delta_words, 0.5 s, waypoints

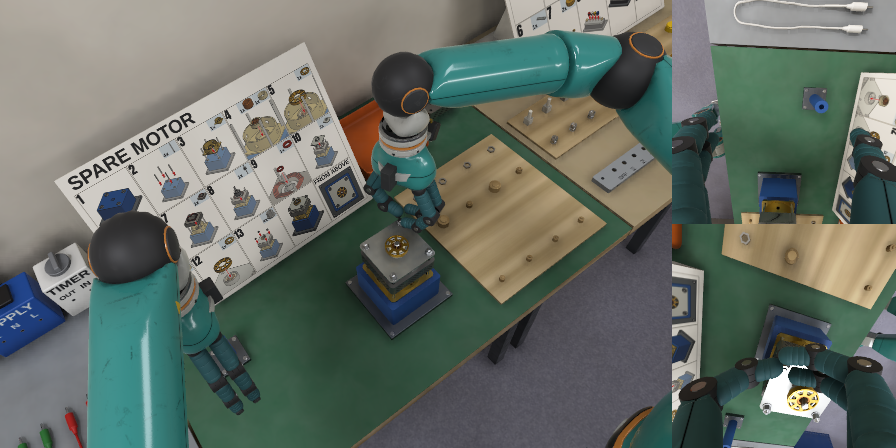R 28 650 446, -1 99 -10, 83 -5 -55, 0, tips 0 -9 129, 12 4 128, -12 11 132. L -217 608 237, 0 100 -1, -57 1 82, 126, tips 0 76 146, 12 -74 147, -12 -74 147. Base. Camera 778, -9 82 56, 99 11 0

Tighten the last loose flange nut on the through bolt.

R left 4 away 2 tipaway 1 ccw 36 tipleft 4 open 8t500497500i500508502m500502499 L up 1 tipaway 0 close 1t500500500i500500500m500500500 B500500500
